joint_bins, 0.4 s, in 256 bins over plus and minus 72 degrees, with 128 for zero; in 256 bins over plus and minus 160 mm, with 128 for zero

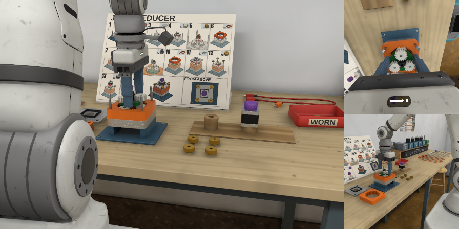R joints -6 15 117 0 49 -83, 499 42 93, 0 0 -100, -100 2 0, 63. Torso joints 405. Base. Camera -222 -220 334, 91 21 -35, 22 -97 -1

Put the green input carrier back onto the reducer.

128 129 128 128 127 128 136 128 128 128 128
